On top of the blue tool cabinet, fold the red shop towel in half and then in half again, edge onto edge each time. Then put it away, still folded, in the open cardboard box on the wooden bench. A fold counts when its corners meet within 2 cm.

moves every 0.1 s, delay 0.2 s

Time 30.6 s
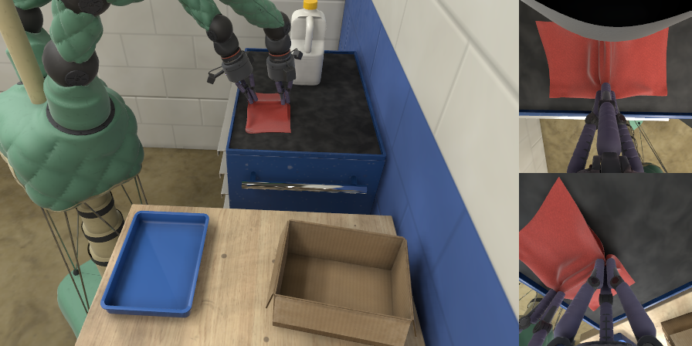C542 R520661527514599504599486493005e455554477 L494661528538593501540485409006e406549543

R506447539520499499500 L506448538520499499500
R506454539521499498500 L505456538521499499500
R505462536520499498500 L504464535519499499500
R503474525 L503476524514499499500
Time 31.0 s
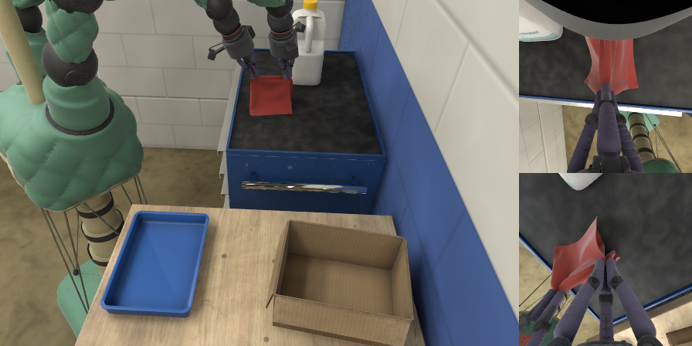C542 R521646535515597519599487491005e451546474 L495646537538591516540499408006e400541542

R502484514508500499500 L501486514
hold
R500496502502500500500
hold
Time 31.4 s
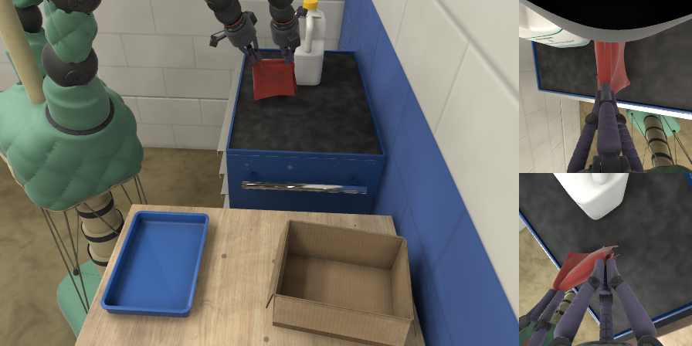C542 R523637545516592535599487490005e450544473 L497637546539586532541515410006e399539542

L498498500
hold
hold
hold
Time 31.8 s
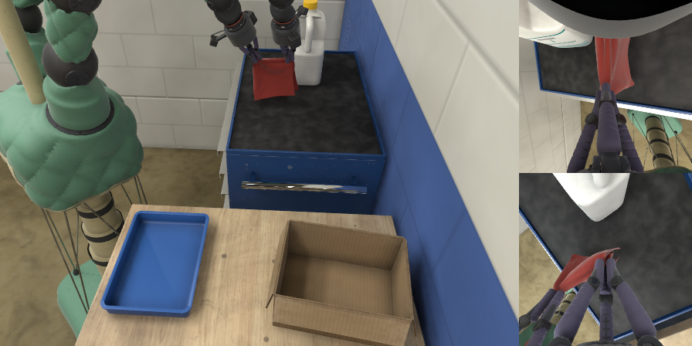C542 R523636545516592536599487490005e450544473 L497637546539586532541515410006e399539542

hold
R498498500
hold
hold
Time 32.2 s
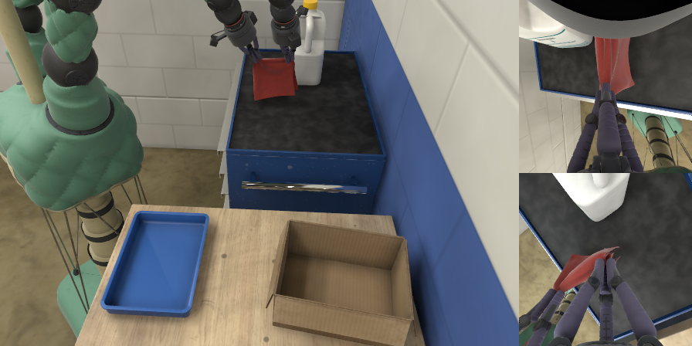C542 R523636545515592536599487490005e450544473 L497637546539586532541515410006e399539542

R498502488503500499500 L498502488503499500500
R497507476507501499500 L497506476507499499500
R497515462511501499500 L497514461511499499500
R496521454514501499500 L496521454514499499500
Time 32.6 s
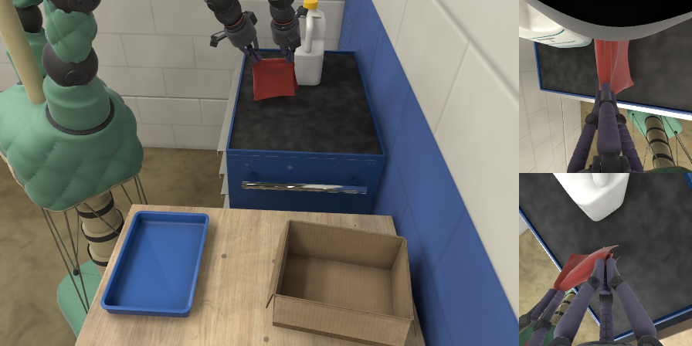C542 R523637544516591537599487490005e450543473 L497637545539586533541516410006e399539541

R496528451515500499500 L496528451515499499500
R497533452515500499500 L496533453515500499500
R497536454515500499500 L496536454515500499500
R497538455515500499500 L496538455515500499500
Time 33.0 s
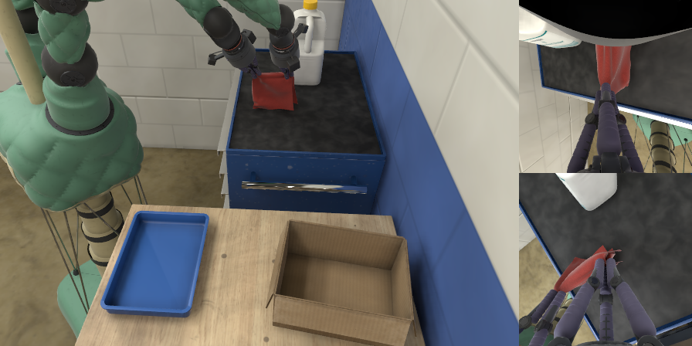C542 R522643532516586549599488488005e448544463 L496643533539581544542527413006e403544529

R497537454515500498500 L496538455515500498500
R496537454515500498500 L496537454515501498500
R497532456514501498500e502537479 L496533456514501498500
R497528460513501498500e504533480 L495529459513500499500
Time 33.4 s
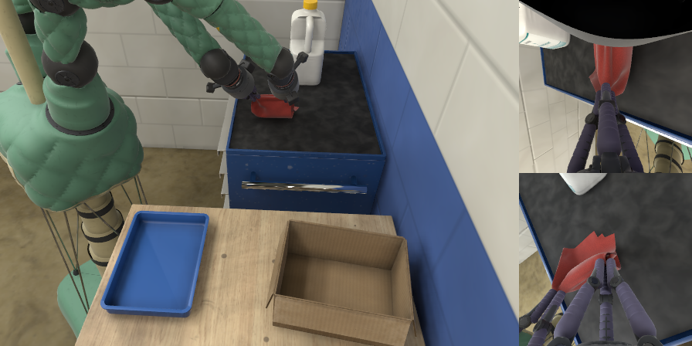C542 R521657515517575564599490486005e449551455 L496657517540571558543542420006e409557513

R497521466510500498500e505528483 L496522467511500499500
R497515474508500499500e504523487 L496516474508500499500
R498508484e503515492 L497509484
Re504509496
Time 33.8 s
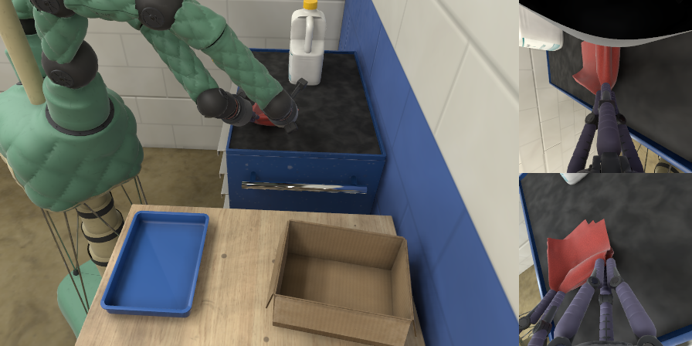C542 R521666503518566573598490484005e449561448 L495666504541562567543552426005e411571499

R498500497 L498500497501500500500
hold
hold
hold
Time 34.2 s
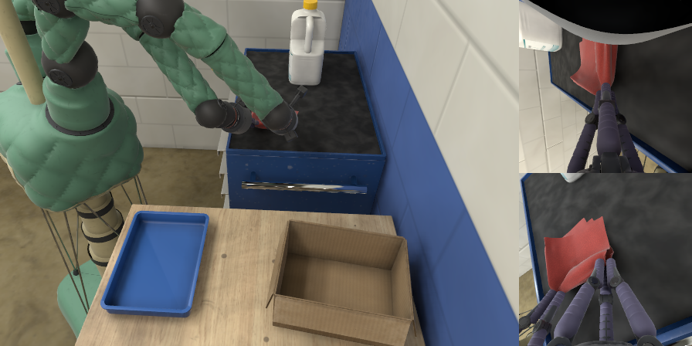C542 R520668500518564575598491484005e450564446 L495668501541560569543554428005e411576495

R499498500500500500528 L498498500500500500532
hold
hold
hold
